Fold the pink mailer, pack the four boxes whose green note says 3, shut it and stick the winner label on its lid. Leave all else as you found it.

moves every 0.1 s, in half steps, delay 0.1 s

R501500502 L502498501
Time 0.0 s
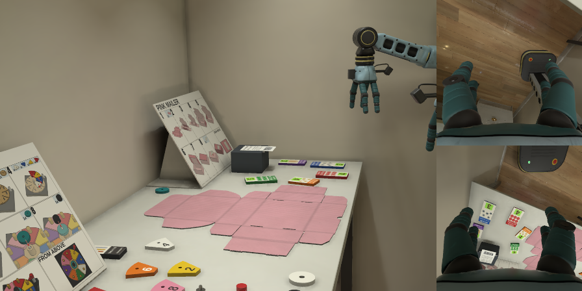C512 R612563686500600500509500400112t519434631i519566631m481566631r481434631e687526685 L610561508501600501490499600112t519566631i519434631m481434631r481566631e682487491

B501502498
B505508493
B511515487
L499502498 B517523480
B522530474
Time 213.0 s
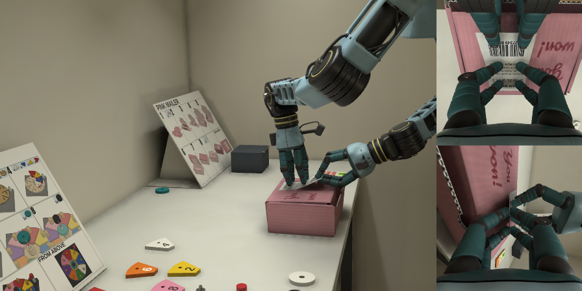C512 R559591579416548527454412515000t518495631i519507631m481507630r481495630e659531605 L543593583516599494471499404019t518518631i519482631m481482631r481518631e555524514

R500508500 L504520499
R500504500498500493500 L504520499
Lr500499501
Lr500498501
Lm500498502
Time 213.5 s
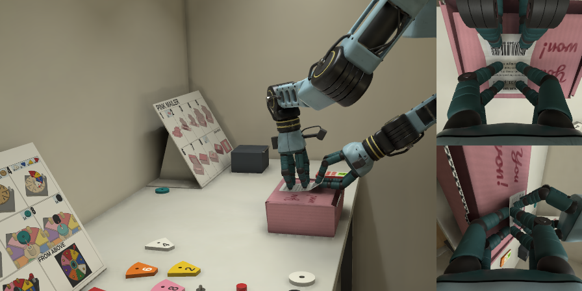C512 R559593579422557525446418518000t518495631i519507631m481507630r481495630e659531604 L543594584514599495471499404019t518518631i519482631m481483630r481519630e556524515

Lm500497502
Lr500497502
Rt500507497i500487494m500490495r500511495
R498498501t500502499i500495498m500496498r500504498
R496496501t500499500i500501500m500501500r500499500 Lm500497502
R493492502t500497500i500503500m500503500r500497500 L502520499m500497502r500497501
R491488504t500499500i500501500m500501500r500499500
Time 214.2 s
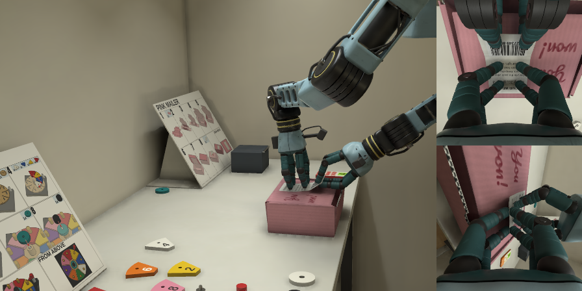C512 R559593579422557525445418518000t518494631i519507631m481508630r481495631e659531604 L543594583514599495471499404019t518518631i519482631m481483630r481519631e555524515

R491488504t500498500i500502500m500502500r500498500 L502522499m500496503
R491488504t500490500i500509500m500509500r500490500
Rt500484500i500512500m500511501r500484500 Lr500496502
Rt500484499r500483500 Lm500495502
R498498499t500488499r500487500 Lr500496501
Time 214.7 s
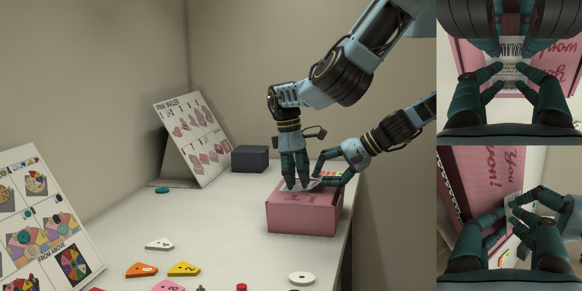C512 R558591579422557525445418518015t518484631i519515632m481515631r481485631e660530603 L543594583514599495471499404019t518518631i519482631m481483631r481519631e555524515

R504500499r500491500 Lm500495502
R511498497i500497499m500498499r500497499
R518498495t500506499i500490497m500491497r500509498 Lm500495502
R523496492t500511498i500484495m500486495r500517496
R528496491t500512497i500484494m500485495r500518495
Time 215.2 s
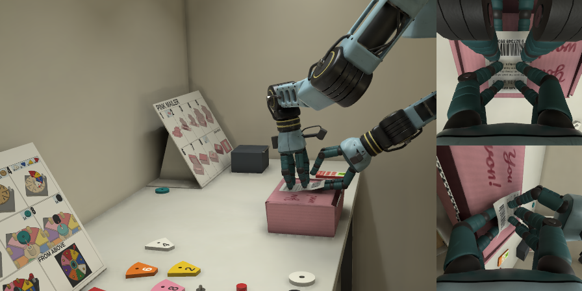C512 R558590579422557525446418517027t518474630i519517631m481517630r481476631e660530603 L543594583514599495471499404019t518518631i519482631m481483631r481518631e555524515

R530496490i500491496m500491497r500512496
R534494489t501506499i500497500m500496500r500507498
R539492488t501503500i500502502m500501502r500503499 Li500499500
R543492488t501501500i500503503m500503502r500501499 Lm500494502
R545494488m500503502r500501499 Lt500501499
